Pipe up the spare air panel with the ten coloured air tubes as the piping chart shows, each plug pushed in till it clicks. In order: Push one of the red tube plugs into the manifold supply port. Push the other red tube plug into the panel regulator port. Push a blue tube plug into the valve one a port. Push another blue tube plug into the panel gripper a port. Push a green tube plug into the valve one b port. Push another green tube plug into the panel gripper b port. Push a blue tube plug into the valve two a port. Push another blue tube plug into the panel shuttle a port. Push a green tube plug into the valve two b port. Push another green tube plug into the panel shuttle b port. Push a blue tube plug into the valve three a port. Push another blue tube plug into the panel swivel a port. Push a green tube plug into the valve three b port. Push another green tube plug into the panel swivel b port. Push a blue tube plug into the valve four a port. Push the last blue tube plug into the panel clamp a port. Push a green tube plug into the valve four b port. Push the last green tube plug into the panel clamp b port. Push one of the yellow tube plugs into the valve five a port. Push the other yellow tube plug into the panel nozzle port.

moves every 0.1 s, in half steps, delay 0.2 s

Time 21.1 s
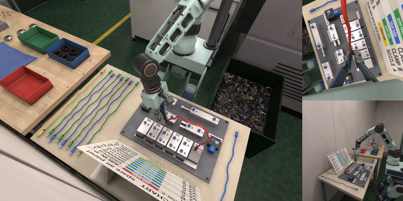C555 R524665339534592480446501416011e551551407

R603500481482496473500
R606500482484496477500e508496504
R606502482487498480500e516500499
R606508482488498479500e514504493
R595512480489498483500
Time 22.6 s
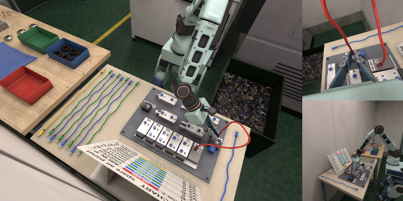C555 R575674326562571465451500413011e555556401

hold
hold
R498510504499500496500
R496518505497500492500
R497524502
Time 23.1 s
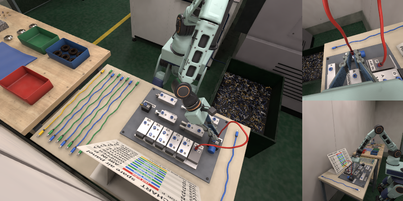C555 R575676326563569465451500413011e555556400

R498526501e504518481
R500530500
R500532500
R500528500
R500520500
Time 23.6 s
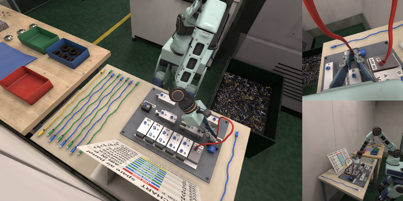C555 R574680326565567463451500413011e554561395

R498508501
R498496501
R498494501
hold
hold
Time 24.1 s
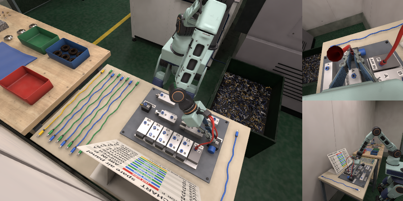C555 R574680326564568464451500413011e554560396

hold
hold
R498494501500500500514
R498494501500500500511
hold
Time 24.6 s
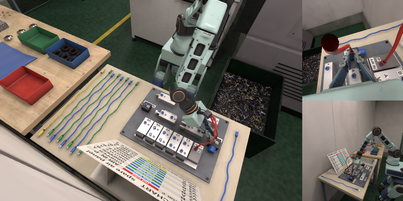C555 R575680326564568464451500413012e554560396

hold
hold
hold
R482480510
R469454518503502501500
R476430521509508503500
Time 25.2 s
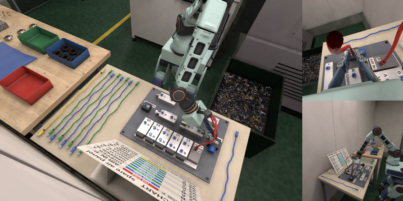C555 R574679326564568464451501413022e554559398

R494418516518512505500
R513414508526518507500
R520416501530520509500
R527416497531522510500e534470561
R528420495530522509500
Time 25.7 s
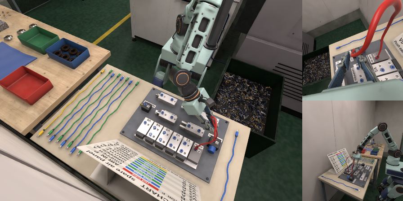C555 R571660330557576468441511420022e557546416

R531420499530522509500
R527426501530522509500
R530438502530522509500
R531450499530522509500
R529462500529522507500
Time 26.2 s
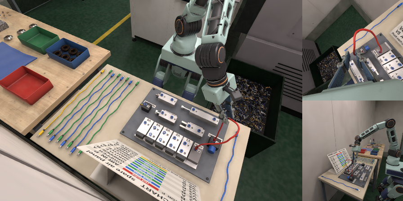C555 R578639330544588480425524439022e563542425

R529470500529522507500
R529480500530522509500
R529490497530522509500
R529500497530522509500
R529508500530522509500e537536455
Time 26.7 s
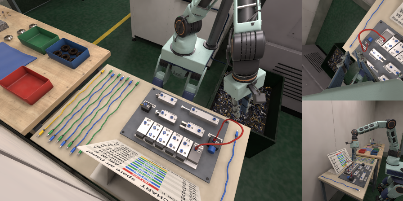C555 R586631331533594499411531466022e570547418

R529514500529522507500
R528520498527522508500
R525526498527522508500
R526532499529522507500
R528540498529522507500
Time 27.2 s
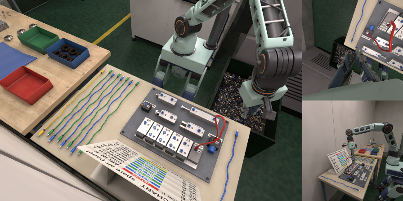C555 R593635331527594519404528494022e579557406

R531550499530522509500
R530560502530522509500
R527570501529522507500
R529582500529522507500
R529592500527522508500e513584451
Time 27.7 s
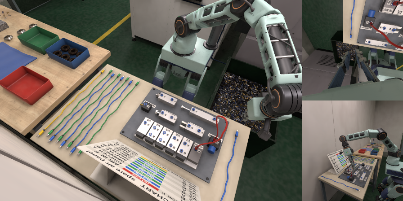C555 R600647332525589537404519519022e583574391

R527598501527522508500e509592453
R527598501524520508500
R521590503521516505500
R519580507517512503500
R513566508508510502500
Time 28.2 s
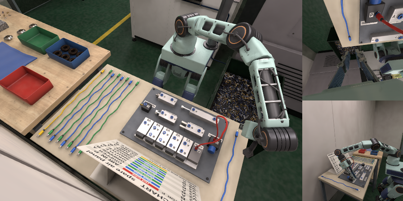C555 R607672332527580554408504540022e584598379

R510550508503506501500
R506526506
R503508501
hold
hold
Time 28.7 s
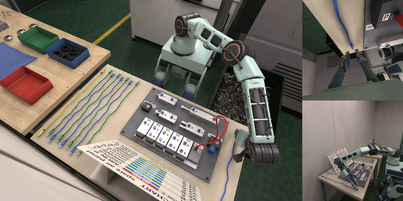C555 R610686334529576558411500546022e584605377

R502520506498496501500
R505538514498494501500
R505542514
R501532509
R501518504
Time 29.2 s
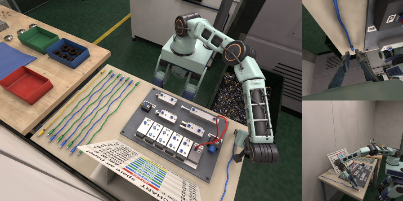C555 R611692336528577558410500543022e586606377

hold
hold
R500500500498500501478
R500500500
hold
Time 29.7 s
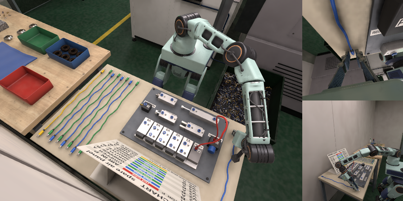C555 R611694337528577558410500543022e587607378

hold
hold
hold
hold
hold
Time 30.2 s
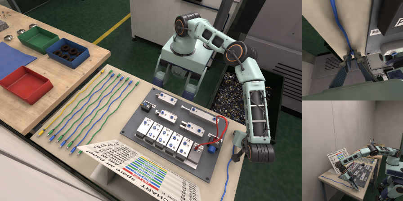C555 R611694337527577557410500543011e587606378

R500470500497500502500e512476511
R501436502491500504500e522440526
R502408503481500508500
R502398506473500513500
R503390508470498516500
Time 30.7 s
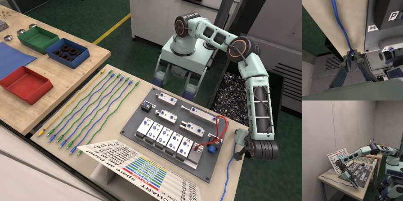C555 R611685337526581553410501543011e591594383

R503386508470498516500
R500386500471500515500e519416581
R497386492471502515500
R496386491472502512500
R494390487473502511500
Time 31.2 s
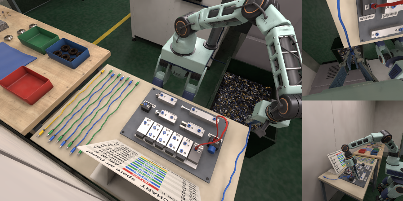C555 R611652337514596525410502544011e596567405

R490388482474502508500
R489388481476502507500e489464544
R487390477476504507500e490472538
R487394477474504508500e488476532
R484392480474504508500e485476532
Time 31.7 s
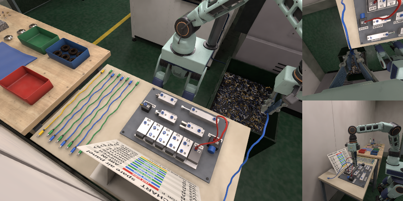C555 R609625333508600503411505545011e593555419

R483390482473502506500e486476529
R484390480473502506500
R488394479476504507500
R490408482480504506500
R490430485483502504500
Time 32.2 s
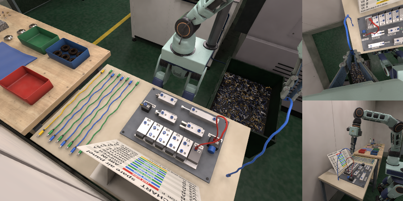C555 R604595327501598479412511546011e589550425

R494462492489500502500
R498488497
hold
hold
R500500500
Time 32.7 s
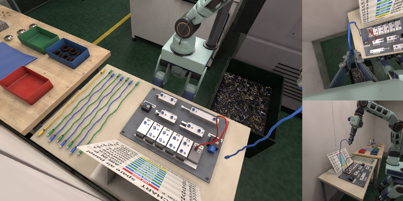C555 R603582325498595469412513546011e588549426

hold
hold
hold
Re516508502
Re529514500
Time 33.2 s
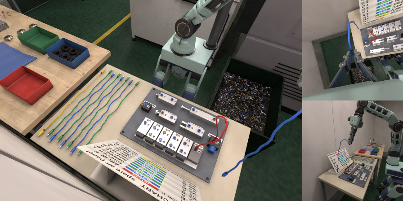C555 R603582325498595469412513546011e588549426

Re531516499
Re528518495
Re528520495
Re529520493
Re529522493
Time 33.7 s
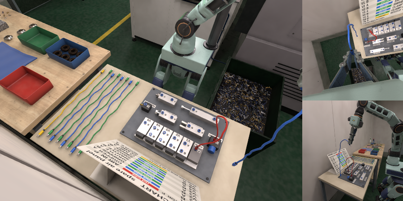C555 R603582325498595469412513546011e595554425

R496502501e525522490
R472502509504502502500e511510495
R443500519509502503500e493494500
R415500531513502505500e482484505
R401502540516502506500e478482507
